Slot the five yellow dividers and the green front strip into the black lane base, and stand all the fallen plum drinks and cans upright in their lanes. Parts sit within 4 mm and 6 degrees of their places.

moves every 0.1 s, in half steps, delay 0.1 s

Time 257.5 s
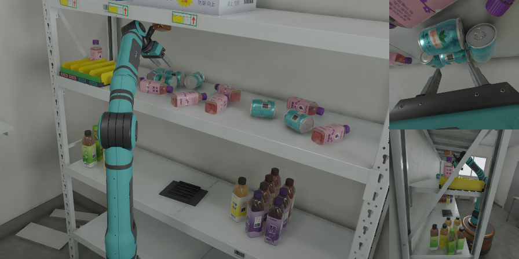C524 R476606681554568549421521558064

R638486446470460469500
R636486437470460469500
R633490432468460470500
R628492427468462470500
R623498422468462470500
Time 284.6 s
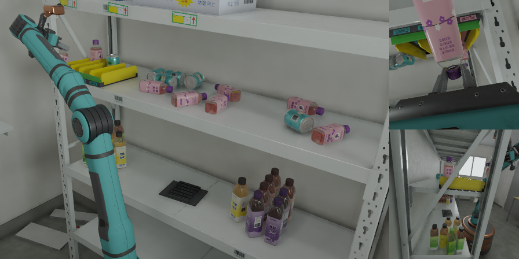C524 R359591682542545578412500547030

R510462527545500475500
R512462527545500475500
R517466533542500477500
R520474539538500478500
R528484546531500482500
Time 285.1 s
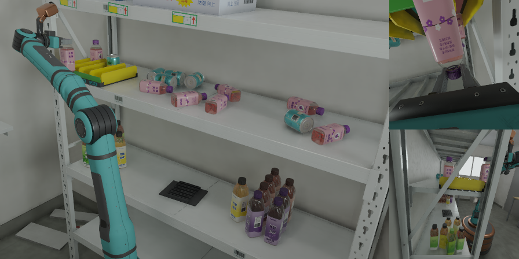C524 R361585689548510587412500548030

R535496551522500487500
R536512547
R533526543
R529534533498500501500
R526538529495500503500
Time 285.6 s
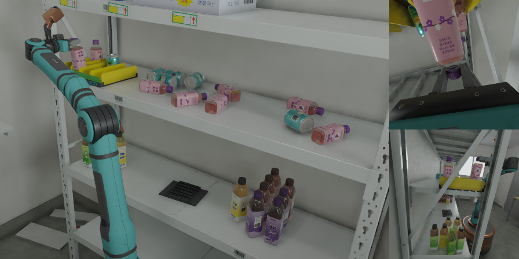C524 R368587700548496588412501548030

R528536531493500504500
R529530535493500504500
R538522548
R548512558
R554504568
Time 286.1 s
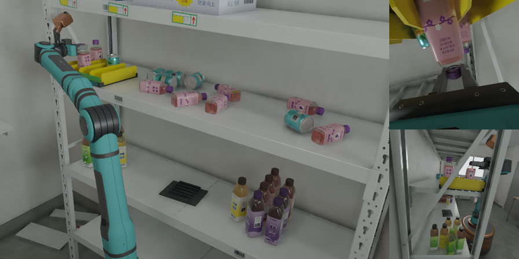C524 R374594708548502588412500548030

R557498573
R556494570500500500500
R552494567498500500500
R549494563496500501500
R548494558495500503500
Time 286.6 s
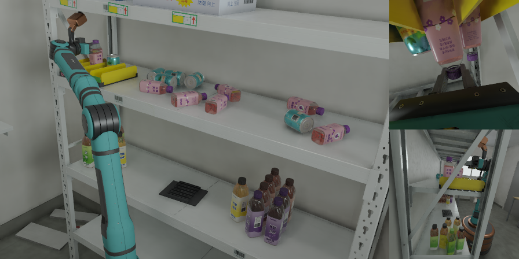C524 R385595724548503588412500548030

R545496554495500503500
R540498548496500501500
R531500534
R520504521
R510502509
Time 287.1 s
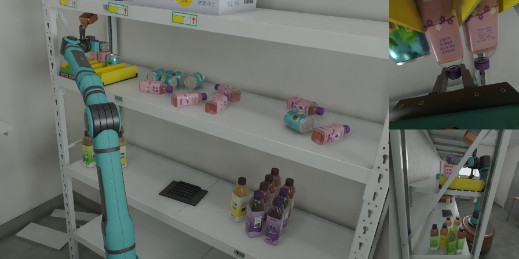C524 R392595735547508588412499548030

hold
hold
hold
hold
R502504499500502498514
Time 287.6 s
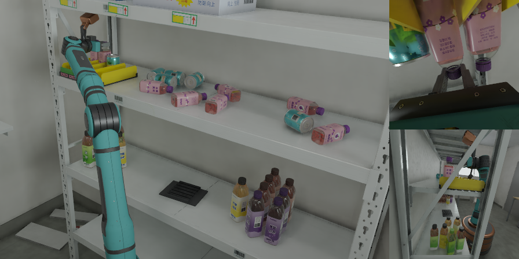C524 R393595736547507588412499547030

R502504499500502498511
hold
R501494494500500498500
R500492492
R492486480
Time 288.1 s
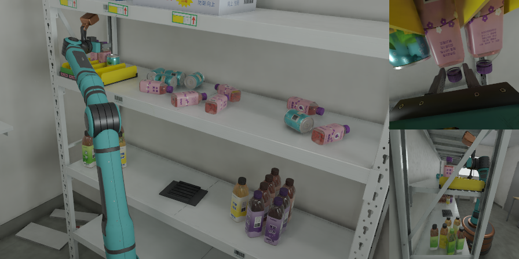C524 R393596736548507587412500548041

R482480463
R475470447
R473468440
R482472446498502500500
R498480456494504499500
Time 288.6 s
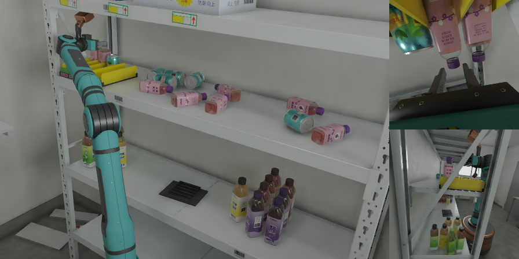C524 R389592728548507588412500548041

R528490469490508498500
R558500481487510495500
R587508487483514494500
R603512489478516491500
R622518487474518490500
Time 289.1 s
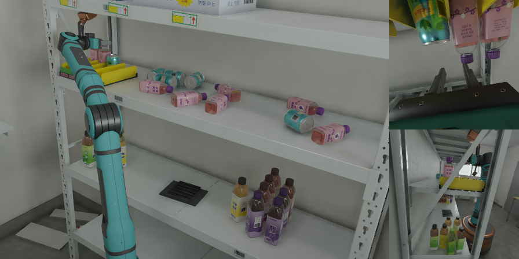C524 R398592723554512583416507553041

R635522484470520489500
R651522477468520488500
R660520473466520488500
R666516473464520486500
R671510472462518485500
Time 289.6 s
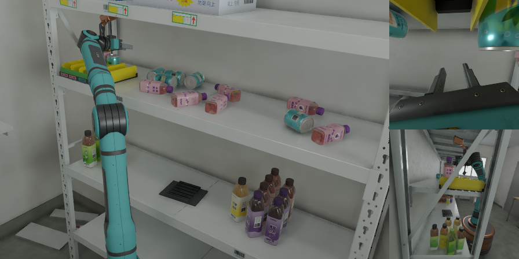C524 R428596720566525571425527560041

R672504468462518487500
R671500462462516487500
R667498452462514487500
R662498447462514487500
R660496438463512489500
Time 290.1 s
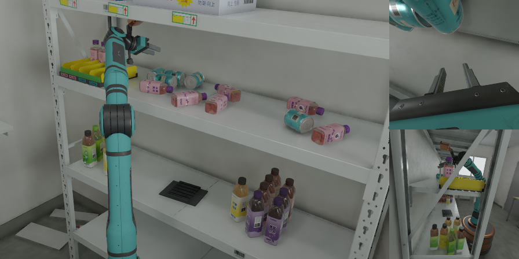C524 R463598714576535554436551557041

R657492432463512491500
R660492422461510491500
R660492414461510493500
R656498411460510495500
R653498408460510495500
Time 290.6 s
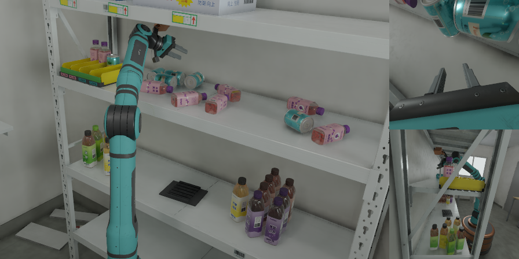C524 R497597699582543537444569545041

R649498405460508497500
R646496400459508499500
R640496391461506501500
R636496384460506503500
R627500377458504505500
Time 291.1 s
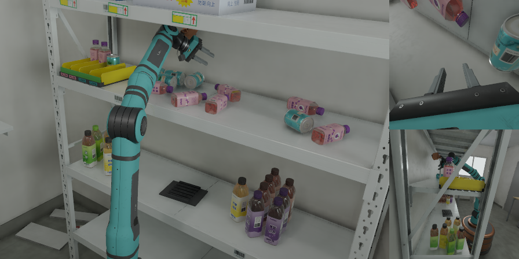C524 R528598679584550519446581525041

R621502378457504507500
R616508379457502509500
R617514377458502511500
R616518373458502513500
R613522366460500513500
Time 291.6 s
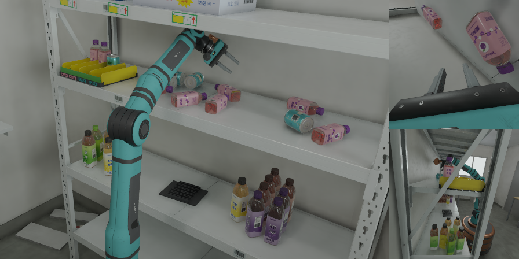C524 R553600654581558502442581501041

R607524365460500515500
R599526363461498518500
R596526362463498520500
R590524359464498522500
R585516353466496523500
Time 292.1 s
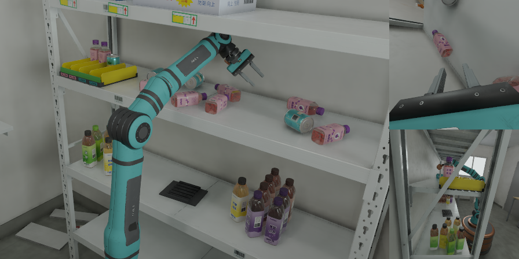C524 R576606626574566485433571478041

R577510352466496523500
R566504349470494524500
R555500351472494522500
R543492360477494519500
R531486376482496516500
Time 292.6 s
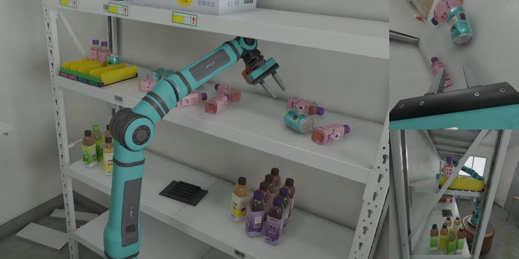C524 R591608596563572472424551461041

R519482402487496511500
R511484427490498508500
R504488456
hold
hold
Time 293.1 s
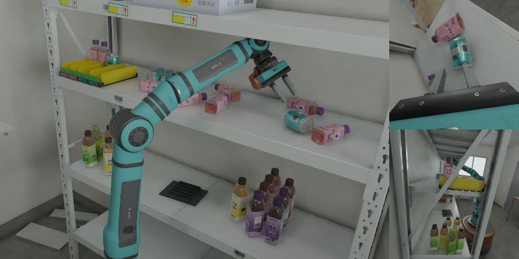C524 R595606579558575468421542455041

hold
hold
hold
R496496499
R494496501
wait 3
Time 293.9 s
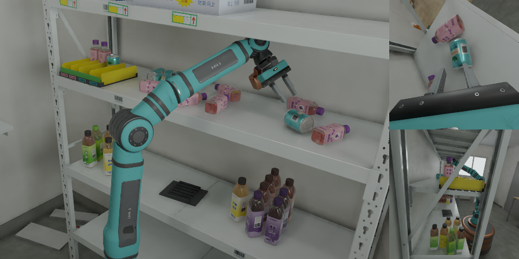C524 R595605578558574468421542455041

hold
R497496497500500500540
R497496497500500500540
R496496499500500500537
R496498499
hold
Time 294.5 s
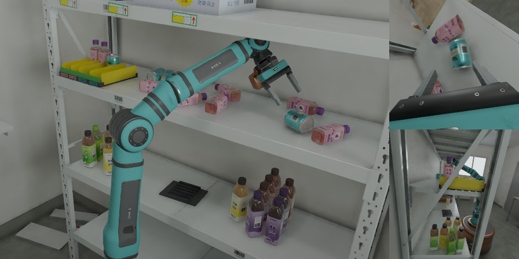C524 R595605578558574468421542455086

hold
R499502498501500502500
R501514496504500511500
R506526493506498520500
R507532489507498524500
R507536487508498527500
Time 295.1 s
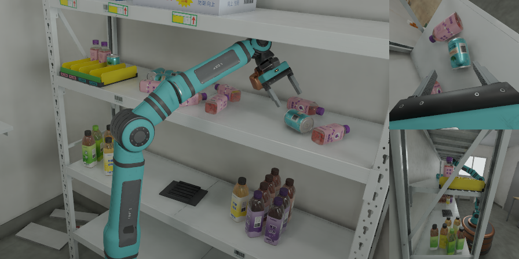C524 R595608578554578469419539455086

R507538487510498529500
R507540487508498528500
R507538487508498527500
R507538487505500522500
R509540486504500517500
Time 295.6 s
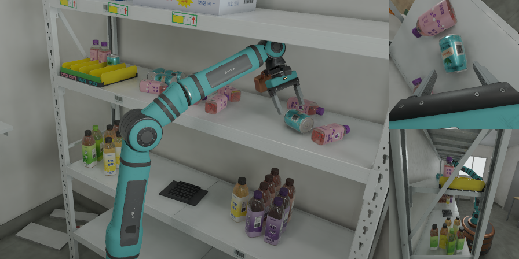C524 R598616576538589475414524455086

R507538487503500513500
R507532489
R504522491
R501512496
hold
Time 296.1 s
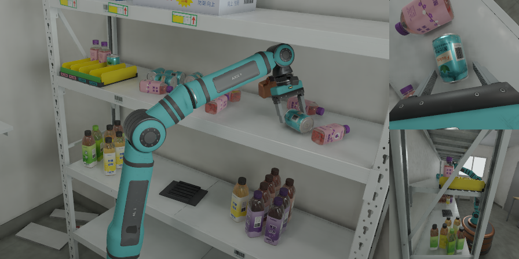C524 R600624574530592477412518456086

R496498499
hold
hold
R496498499500500500460
R496498499500500500460
R496498499500500500460
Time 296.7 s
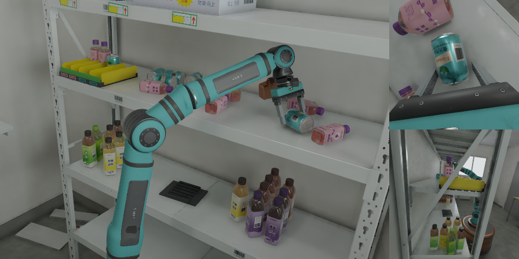C524 R600625573530592477412518456071

R497496497500500500460
R497496497500500500490
R497496497500500500490
R498490500500500500490
R498480500
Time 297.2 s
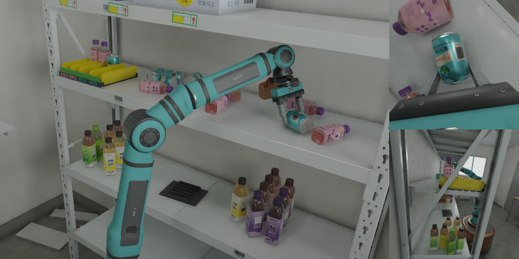C524 R600625573530592477412517456066

R498464508503502497500
R497452522507504489500
R496448536510508482500
R494454542511510478500
R496466536510508482500
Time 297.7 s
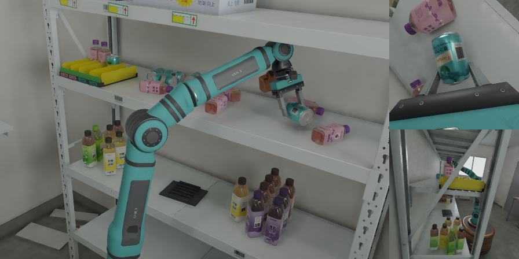C524 R600618577535592480412524460066

R495480521507504487500
hold
hold
hold
hold
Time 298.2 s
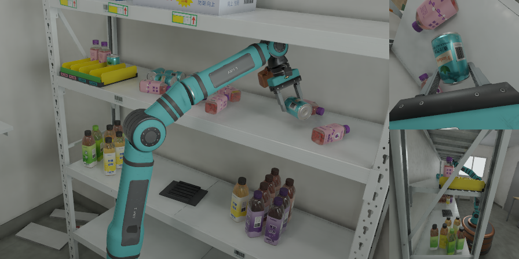C524 R600615581540590482413532463066

R497486514504504493500
R495476532509508486500
R491466557517512479500
R486464579524514475500
R482470596529514474500
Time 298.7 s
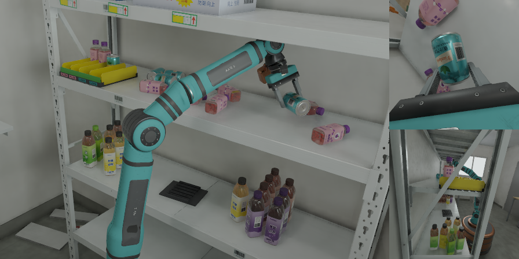C524 R599612588546587486414541470066

R477478608528516476500
R466486621528516478500
R451492632526516477500
R429492638521514478500
R407486635518512477500
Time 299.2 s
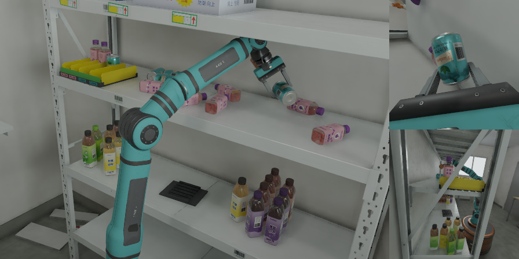C524 R593609612559580496420559490066

R390480629511510478500
R379474622508510475500
R372470612506508475500
R364466602504508474500
R359464595505506477500
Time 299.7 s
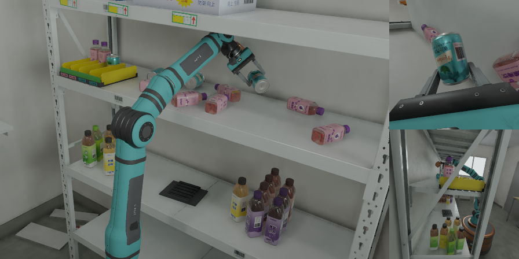C524 R570605638572569496431572501066

R354464591507504479500
R353472587508504481500
R351478585510502482500
R349482578510502484500
R344484571512502484500
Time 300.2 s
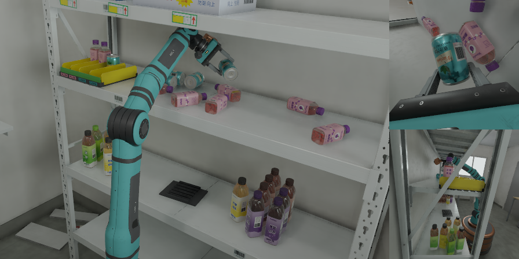C524 R540599657581558497442581508066

R339484559513502487500
R334484550515500487500
R333484539517500488500
R334488534519500490500
R333492529520500492500
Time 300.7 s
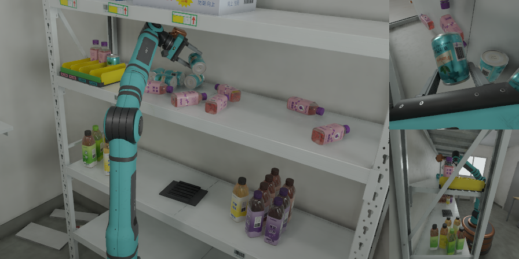C524 R506596669587550502451585518066

R334494527520498492500
R331498520522498495500
R329502512523496499500
R328508499524496503500
R326512491525496508500
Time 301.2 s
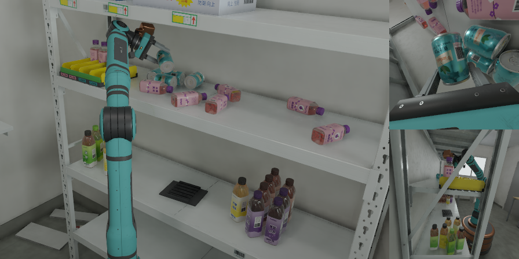C524 R470596674588545512453583531066

R328514481525496514500
R331516477525496518500
R332520471523494524500
R329524467522494528500
R328520464524494530500
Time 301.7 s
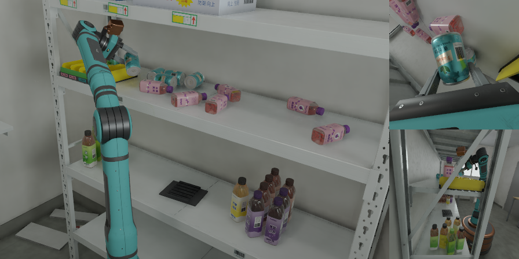C524 R434600670582552524443570544066

R332514463525494533500
R345510470528494531500
R359510480528494531500
R362510495532494530500
R358508508537494533500
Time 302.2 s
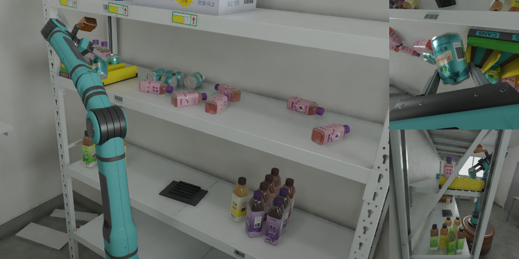C524 R400603665568562539428546552066

R357498514541492534500
R361490515543492535500
R382486514540492530500
R409484514535494525500
R445484516527494516500
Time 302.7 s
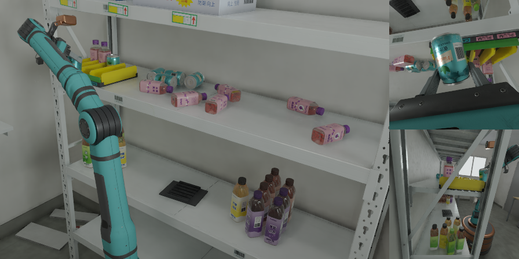C524 R372603668551561560419512557066

R473486518522496509500
R493490515514496503500
hold
hold
R502496499502500500500
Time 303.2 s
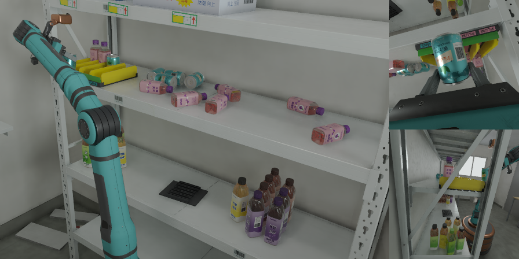C524 R367601671546556568417501556066

hold
hold
hold
hold
hold
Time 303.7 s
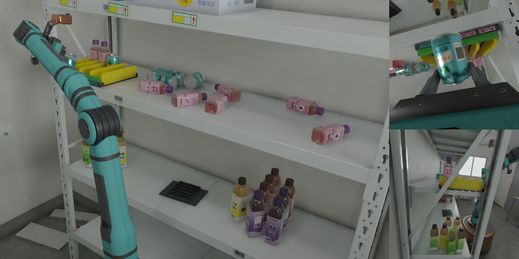C524 R367601671546556569417500556066

R505496495
R507496496
hold
hold
hold
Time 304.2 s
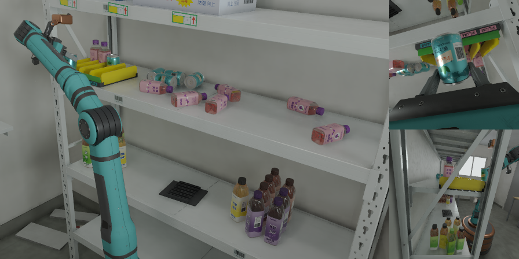C524 R368601671546556569417500556066

R513494507507502496500
R526494520515502489500
R542490540524502483500
R551490555529502480500
R555490564527502482500
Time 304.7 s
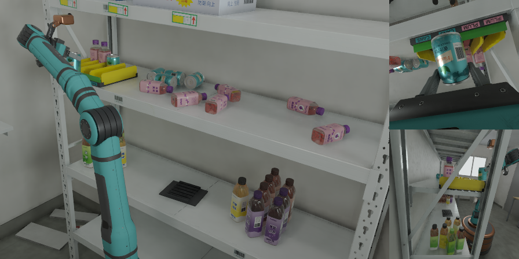C524 R372600676551547573418500557066

R556494570522502485500
R555498572
R555502574
R555504574
R557506575502500499500
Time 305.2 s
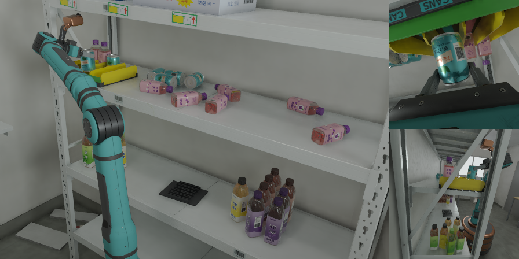C524 R383601692555534577418500558066

R557504573
R556504568
R545508555
R534516541
R521524523
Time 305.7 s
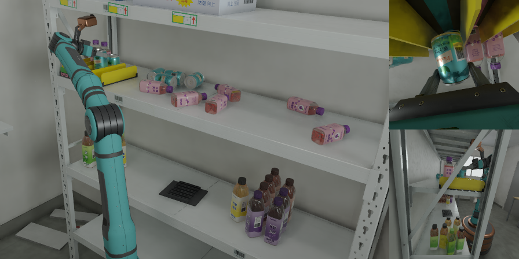C524 R394603707555533577418500558066

R513532513
R506534508
R503534505
R500528500
R500522498
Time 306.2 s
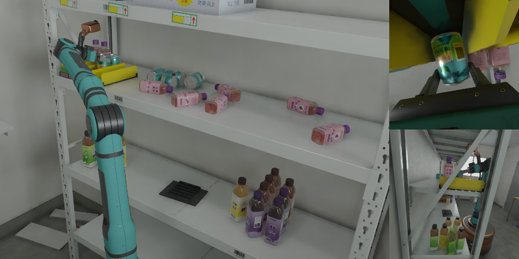C524 R396610710555533577418500558066

R501512496
hold
hold
R500500498
hold
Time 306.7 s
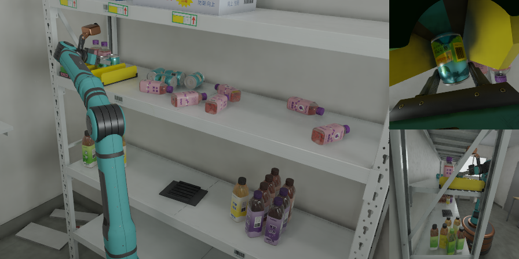C524 R396612710555533577418499558066

hold
R500502498498500500514
R500502498498500500505
hold
hold
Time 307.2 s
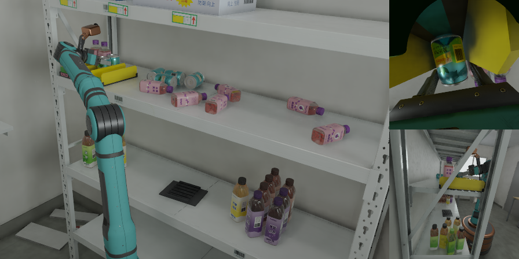C524 R396613710555533577419500558071

R496490491
R488476481
R479462468
R471452456
R472448452
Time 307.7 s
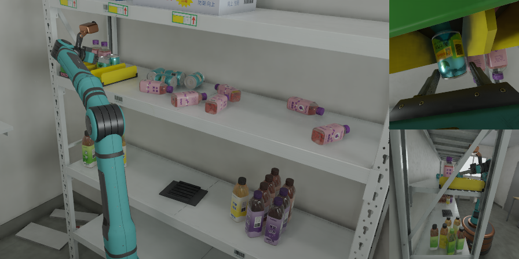C524 R393610707555533577419501558071

R478450454
R496456466501504502500
R521466482501506504500
R553478500499510506500
R586488512499514506500
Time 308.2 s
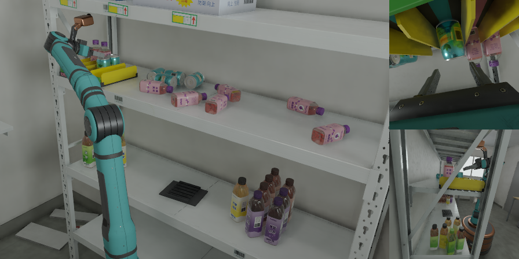C524 R392601701556534576420499560071

R615492516498520508500
R642494516498524510500
R661496515497526512500
R671500515497528514500
R674504511497528514500
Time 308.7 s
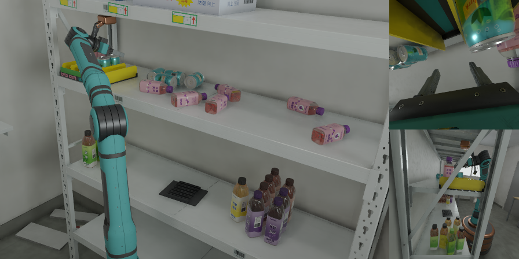C524 R418600705564540566430495571071

R675506508494528515500
R677508500494528515500
R678508492494528515500
R678508484494530515500
R676506477494530515500
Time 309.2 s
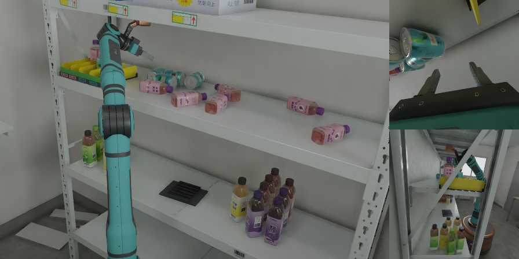C524 R455602706571550551446491584071

R672506468494528515500
R672504460496528516500
R671502451496528518500
R673504445498528518500
R670512441498528518500
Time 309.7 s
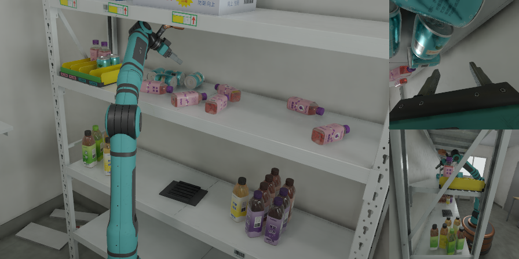C524 R491604700572560534465489593071

R663516433498528518500
R661518426497528520500
R659518424497528522500
R658520420499528522500
R653522414501528523500
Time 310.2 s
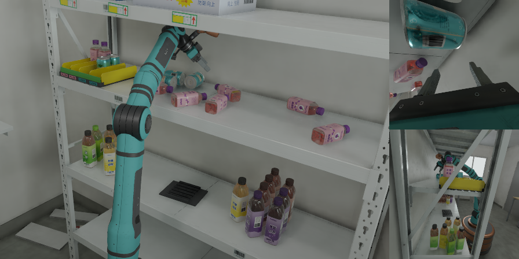C524 R525608686568571519486487598071

R646524409503528523500
R641524405504526526500
R637526402506526528500
R634526400507526530500
R631526397511526531500
